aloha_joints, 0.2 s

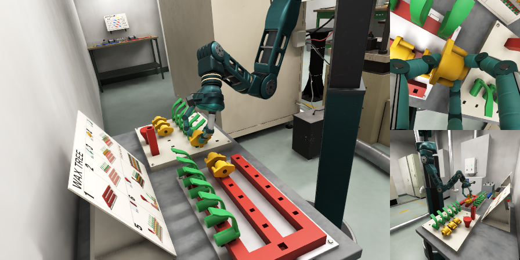R joints -61 18 114 29 -102 111, 280 407 1000, 32 20 -92, 71 -70 9, 33, tips 0 -29 152, 20 12 152, -20 11 151. Torso joints 746. Base. Camera -58 1035 1369, 43 -78 -44, -90 -43 -13
[-1.057, 0.323, 1.998, 0.511, -1.785, 1.933, 0.22, 0.000, -0.029, 0.152, 0.020, 0.012, 0.152, -0.020, 0.011, 0.151, 0.746, 0.000, 0.000, 0.000]

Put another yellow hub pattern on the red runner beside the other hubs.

[-1.214, 0.296, 1.997, 0.416, -1.662, 2.014, 0.12, 0.000, -0.012, 0.146, 0.007, -0.003, 0.143, -0.009, -0.002, 0.144, 0.746, 0.000, 0.000, 0.000]
